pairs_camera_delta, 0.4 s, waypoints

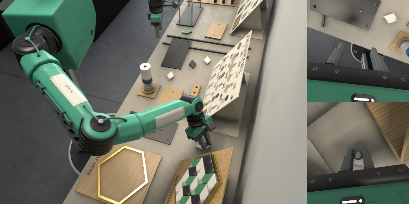R 217 176 1022, 38 79 47, -71 58 -41, 21. L 29 -372 1314, 10 64 77, -17 77 -62, 61. Base. Camera 975, -10 -64 -77

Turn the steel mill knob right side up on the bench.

R: position x=-47 y=-21 z=+31 rotation rx=+16.9 ry=-21.7 rz=+7.0 grip=-6 | L: position x=+1 y=+0 z=+0 | base forward=+0 left=+0 turn_left=+0.0
